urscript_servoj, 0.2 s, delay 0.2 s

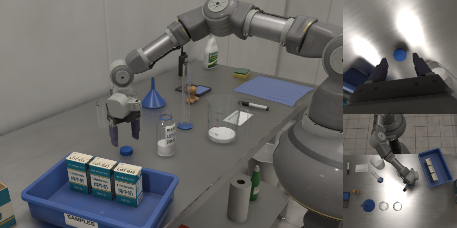R joints 5 78 48 70 -60 57 -115, 602 200 55, 0 0 -100, -24 -97 0, 68. Torso joints 305. Camera -103 870 594, 55 -72 -42, -79 -61 1
servoj([0.0923, 1.3541, 0.8353, 1.2220, -1.0387, 1.0020, -2.0126])
rq_move(71)
set_torso([0.305])

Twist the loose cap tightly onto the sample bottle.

servoj([0.0835, 1.3850, 0.8184, 1.2090, -1.0529, 0.9697, -2.0086])
rq_move(90)
